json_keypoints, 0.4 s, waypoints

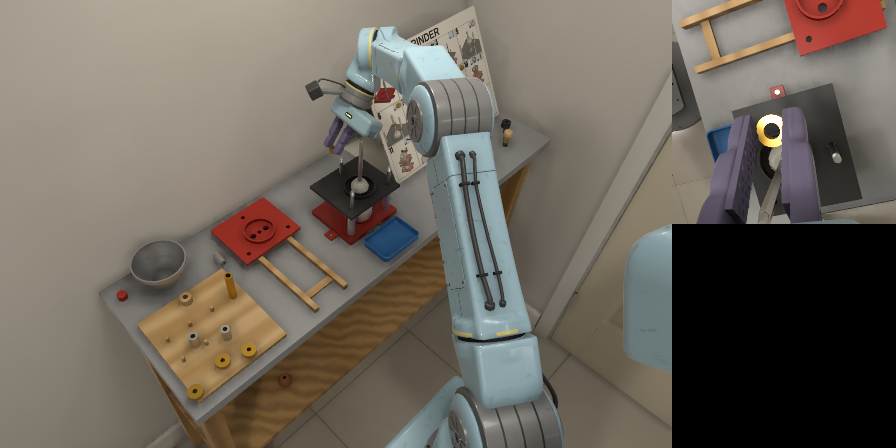R 623 -231 1032, 6 57 -82, 99 -10 0, 17. Base. Camera 19 331 1705, 49 -46 -74, -69 -73 0
{"arm": {"points": [615.6, -298.9, 1130.7, 604.5, -228.9, 1032.1, 641.4, -232.7, 1032.2]}, "base": [0.0, 0.0, 0.000]}

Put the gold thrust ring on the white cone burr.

{"arm": {"points": [599.8, -351.5, 1146.1, 591.2, -282.6, 1047.8, 611.2, -282.9, 1047.8]}}
